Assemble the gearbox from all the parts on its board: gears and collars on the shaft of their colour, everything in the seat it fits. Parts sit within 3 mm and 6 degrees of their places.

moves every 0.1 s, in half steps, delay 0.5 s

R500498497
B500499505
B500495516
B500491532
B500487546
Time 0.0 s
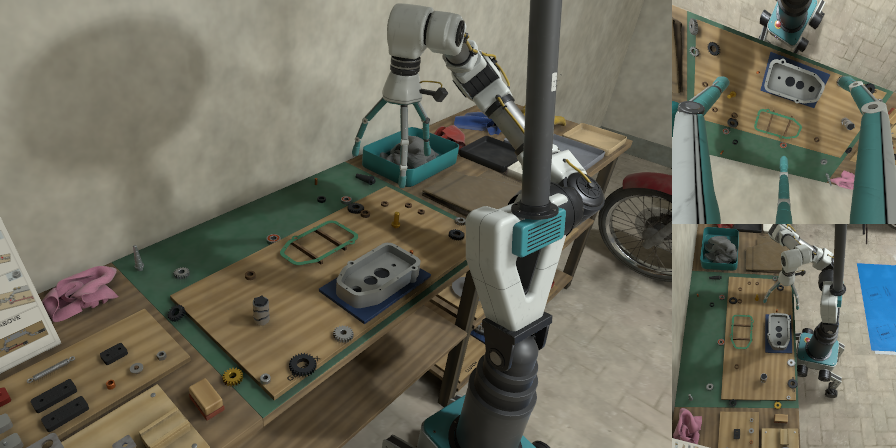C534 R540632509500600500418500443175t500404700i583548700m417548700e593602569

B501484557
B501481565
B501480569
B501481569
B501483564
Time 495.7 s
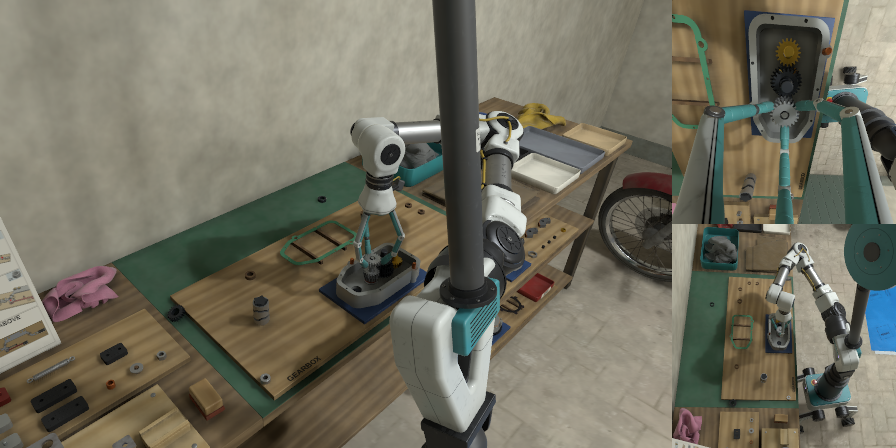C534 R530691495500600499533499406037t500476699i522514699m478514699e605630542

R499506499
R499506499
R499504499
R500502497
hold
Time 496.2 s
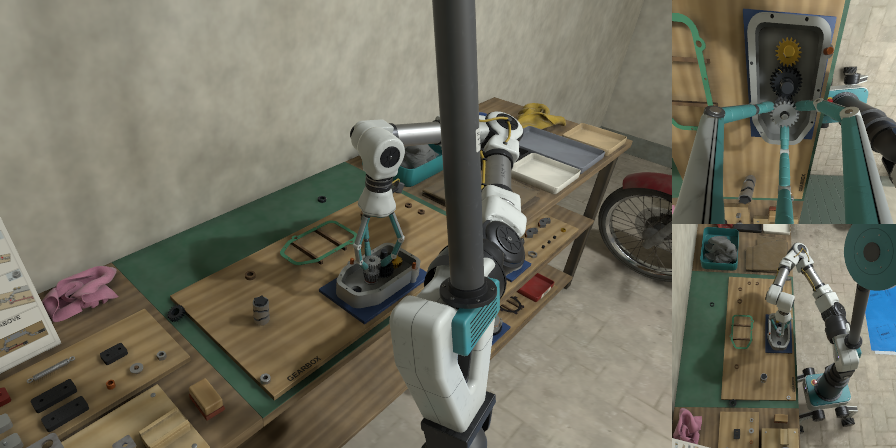C534 R530692495500600498533498406037t500476699i522514699m478514699e605631542

hold
R500498497
hold
Rt500518495i474485490m524484490
hold
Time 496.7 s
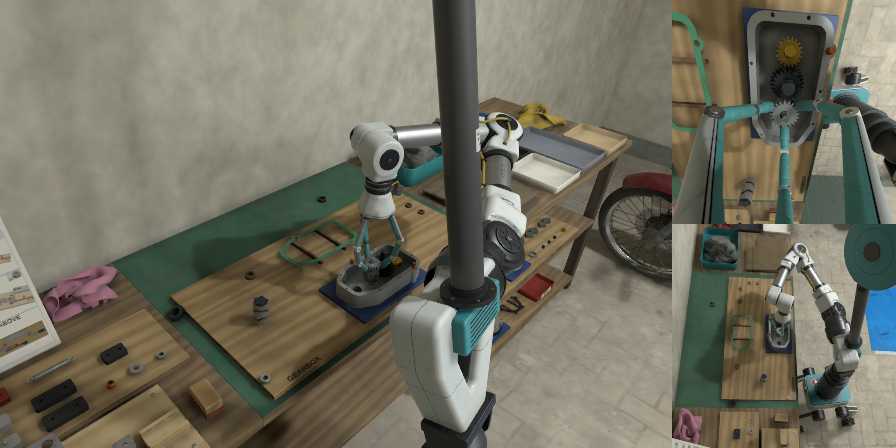C534 R530694496500600499533499406037t500476699i522514699m478514699e605631542

hold
R501496496
hold
R501496493
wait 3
Ri475484490
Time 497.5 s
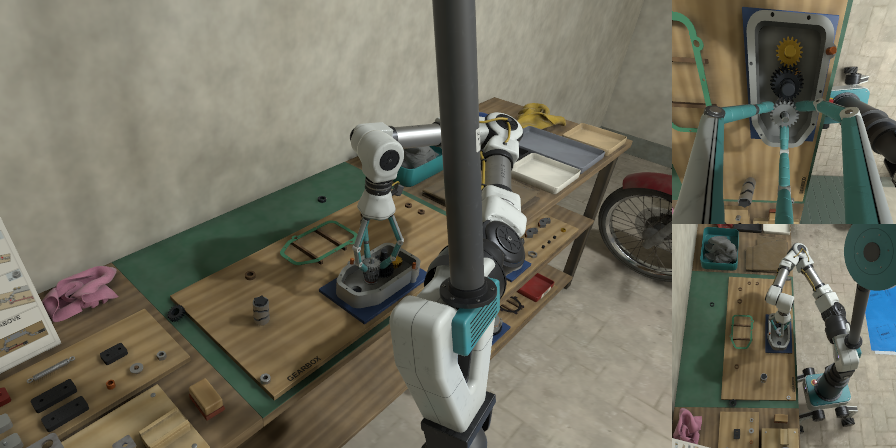C534 R530694495500600499533499406037t500476699i521514699m478513699e605631542

hold
hold
R501498499500498500500
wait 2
R501500499i475484490m525486490
hold
R500502497
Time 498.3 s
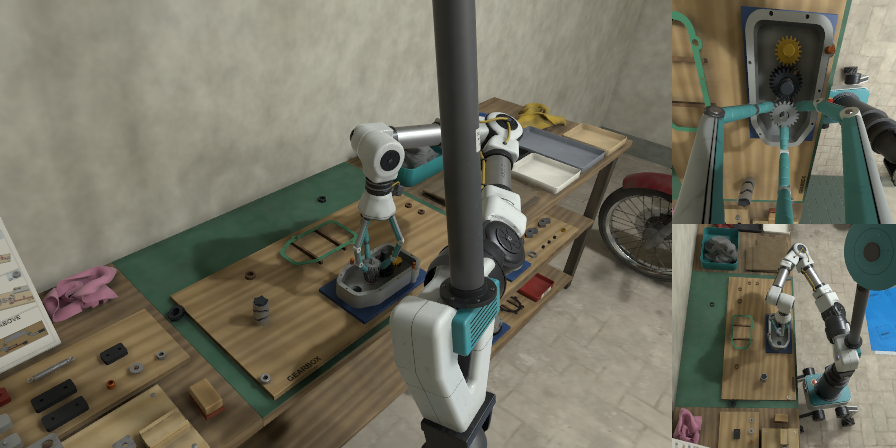C534 R530694495500600499533499406037t500476699i521514699m478513699e605631542

R500502497
R500502497
R500502497
hold
hold
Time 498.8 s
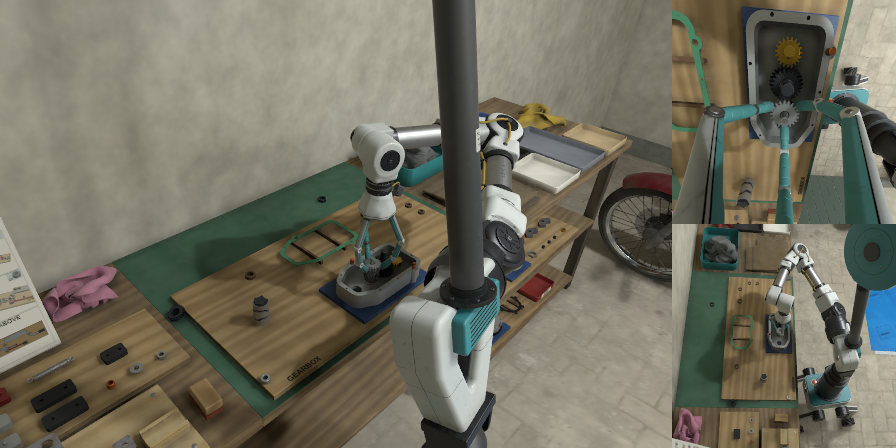C534 R530694495500600498534498406037t500476699i522513699m479513699e606631542

hold
R501498496
R501500496
hold
hold
R500498497
